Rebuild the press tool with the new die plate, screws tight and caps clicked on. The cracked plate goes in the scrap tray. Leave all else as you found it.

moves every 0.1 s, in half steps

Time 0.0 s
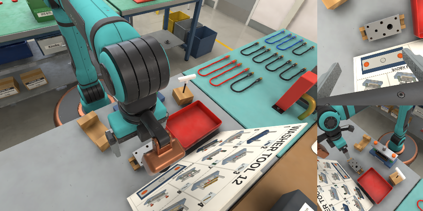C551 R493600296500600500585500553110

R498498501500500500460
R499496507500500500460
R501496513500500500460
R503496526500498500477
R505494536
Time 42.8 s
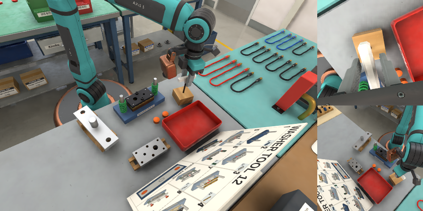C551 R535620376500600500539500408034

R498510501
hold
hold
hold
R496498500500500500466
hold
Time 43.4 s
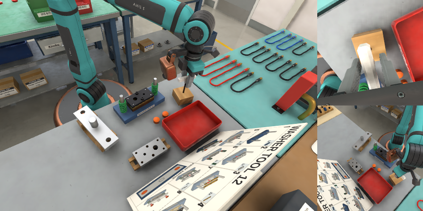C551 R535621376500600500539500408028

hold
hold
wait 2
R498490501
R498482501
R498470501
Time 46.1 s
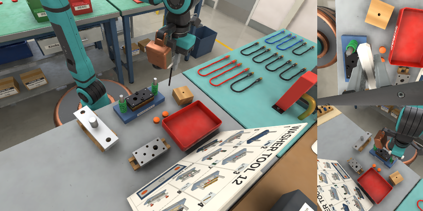C551 R516596368500600499584500446015

R452496484500458500500
R451498482500458500500
R452498481498458501500
R451498482498456501500
R449498483498456501500
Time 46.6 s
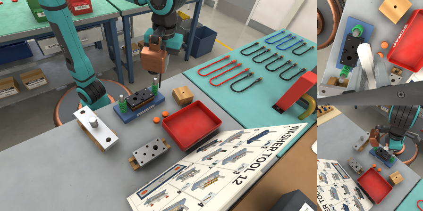C551 R506596364500600499597500475015

R449502483500458500500
R444506483500458500500
R444512483500460500500
R445514485500462500500
R453512486500466500500
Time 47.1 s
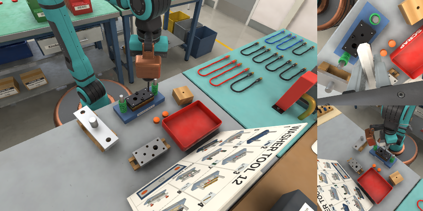C551 R495598361500600500600500504015

R459510489500472500500
R470506492498480501500
R478504494498486501500
hold
R493500499500496500500
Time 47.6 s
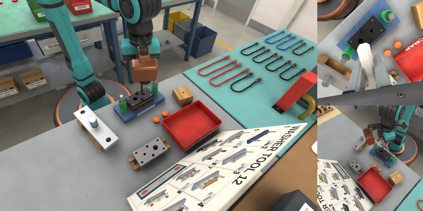C551 R490600359500600499599500517015

hold
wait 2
R499502503
R501508502
R501516502
R501520502
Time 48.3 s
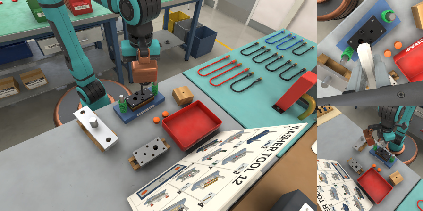C551 R490601359500600499599500517015

R501520502
R501516502
hold
hold
hold
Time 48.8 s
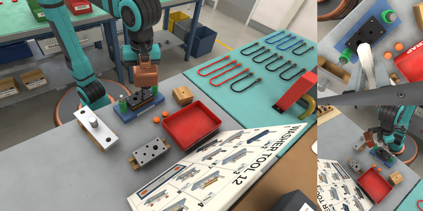C551 R491604359500600499599500517015

hold
hold
hold
hold
hold
hold
hold
R499496503
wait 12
R498498501
R498500501
hold
R498502501
R498502501
R498502501
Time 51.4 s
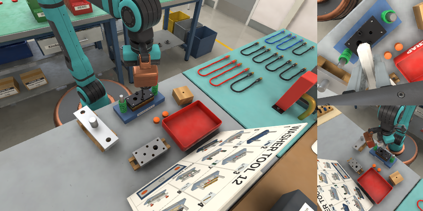C551 R491605359500600499599500517015

R498502501
hold
R499502503
hold
R499502503
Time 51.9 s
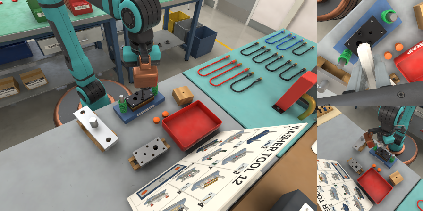C551 R491606359500600499599500517015

R498498501
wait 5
R498500501
hold
hold
hold
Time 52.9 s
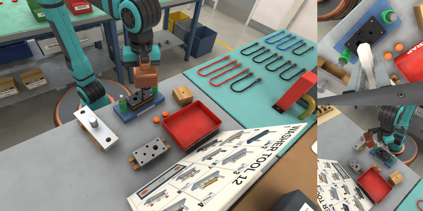C551 R491606359500600500599500517015

R499502503
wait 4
R498500501
hold
hold
R498502501
hold
hold
R500500500
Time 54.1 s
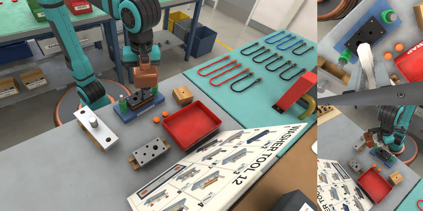C551 R491606359500600499599500517015

hold
R498502501
hold
hold
hold
R501500502
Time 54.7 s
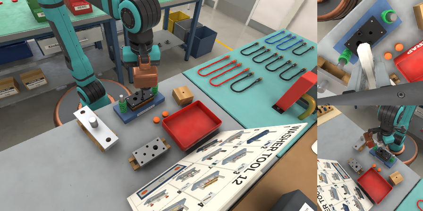C551 R491606359500600500599500517015

hold
R501502502
hold
R498502501
hold
hold
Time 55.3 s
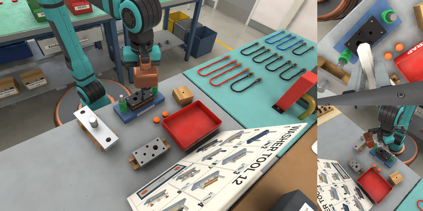C551 R491606359500600500599500517015

R497500502
hold
R497502502
hold
hold
R498500501
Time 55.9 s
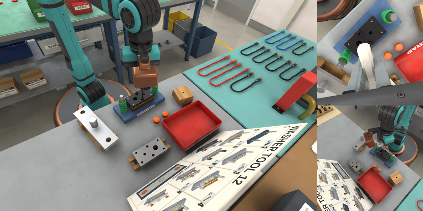C551 R491606359501600499599500517015

hold
hold
R498502501
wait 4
R499496503
R498494501
R501492502499500503500
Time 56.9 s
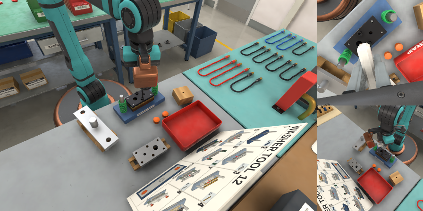C551 R491605359500600499599500517015

R502492503498500504500
hold
hold
R498496501
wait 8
R499500503
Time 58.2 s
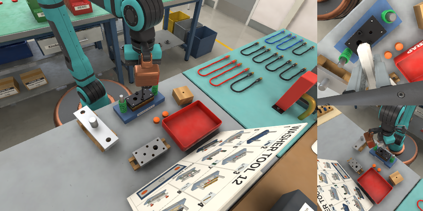C551 R491605359498600498599502517015

R499502503
R499504503
R498504501
R498504501
R498504501
R498504501
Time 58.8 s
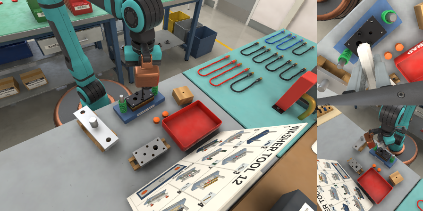C551 R491606359498600499599502517015

hold
R498502501
hold
hold
R498498501
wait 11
R498500501
R498502501
R498502501500496500500
R498502501500490500500
R498500501500484500500
R498500501500480500500
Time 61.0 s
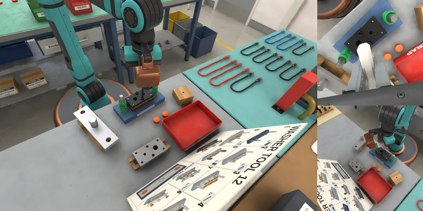C551 R491606359499600499598502521015

R498502501500478500500
R498502501500478500500
R498502501500478500500
R498500501500480500500
R498500501500480500500
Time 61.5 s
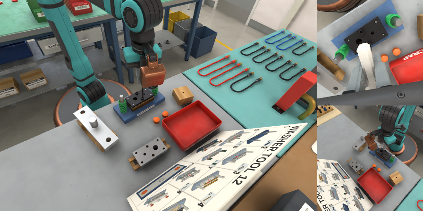C551 R491606359499600498593502536015

R498502501500480500500
R498502501500478500500
R498502501500478500500
R498500501500478500500
R499500503498478501500
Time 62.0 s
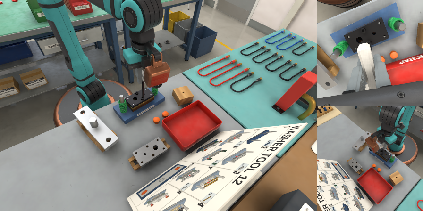C551 R491606359499600498587501550015

R499502503498478501500
R498502501500478500500
R498502501500478500500
R498500501500478500500
R498500501500478500500
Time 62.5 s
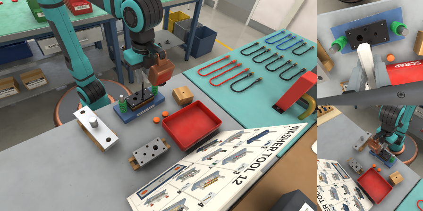C551 R491606359499600498578502562015

R498502501500480500500
R498502501500480500500
R498500501500480500500
R498500501500478500500
R498502501500478500500
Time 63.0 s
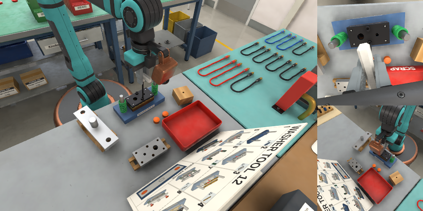C551 R491606359500600498568502573015

R498502501500478500500
R498500501500478500500
R499500503500478500500
R499502503500478500500
R499502503500478500500
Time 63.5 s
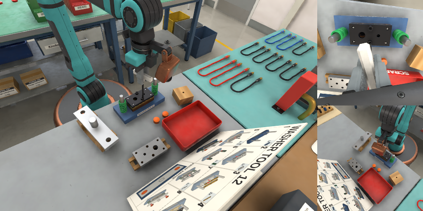C551 R491606359500600498556502583015

R499500503500478500500
R499500503500480500500
R499502503500480500500
R499502503500480500500
R499500503500478500500
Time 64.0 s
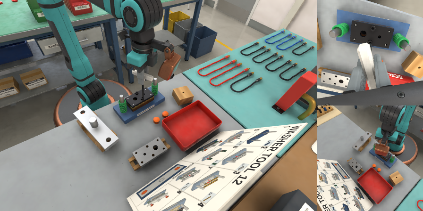C551 R491606359500600497543503590015

R498500501502478499500
R498500501502478499500
R498502501502478499500
R499502503500478500500
R499500503500478500500
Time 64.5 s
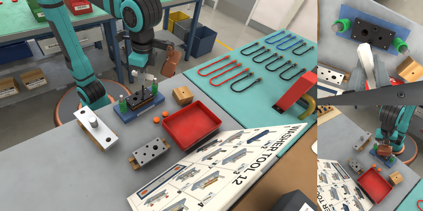C551 R491606359500600498528502596015

R499500503500478500500
R499500503500480500500
R499502503500480500500
R499502503500480500500
R498500501502478499500
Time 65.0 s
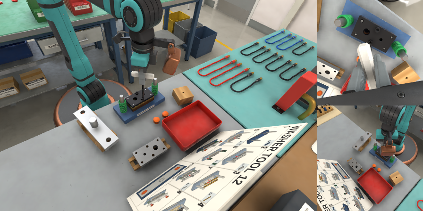C551 R491606359500600497514503599015

R498500501502478499500
R498500501502478499500
R499502503500478500500
R498502504499478498500
R499500503500478500500
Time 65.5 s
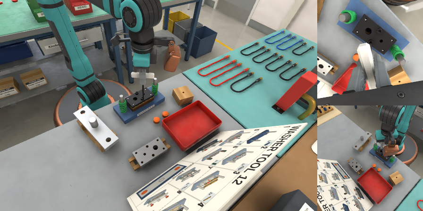C551 R491606359501600498498502600015

R499500503500478500500
R498500504500478500500
R499500503500478500500
R499502503500480500500
R498500501502480499500
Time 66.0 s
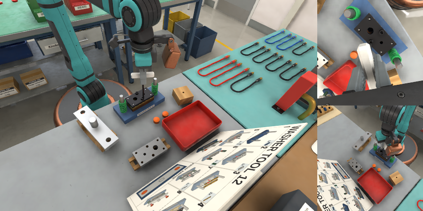C551 R491606360501600497483503598015

R498500501502480499500
R498502501502478499500
R498502501500478500500
R498500501500478500500
R498500501500478500500
